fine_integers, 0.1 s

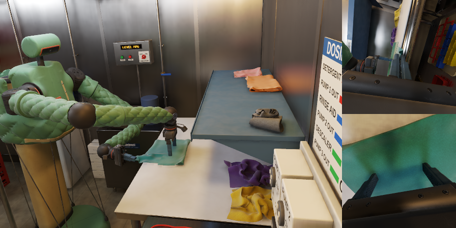R 839 4 915, 0 0 -100, 9 -100 0, 110. L 658 -128 906, 98 -19 -5, -5 0 -100, 2. Base. Camera 1308 -1341 1646, -30 89 -34, 95 30 -8
83885,446,91522,31377,1368,13,10951,65800,-12833,90644,-11481,13873,-13262,191,0,0,0

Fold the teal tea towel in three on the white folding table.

83830,461,91151,31379,1369,12,10951,65781,-12835,90654,-11493,13888,-13254,0,1,0,-3
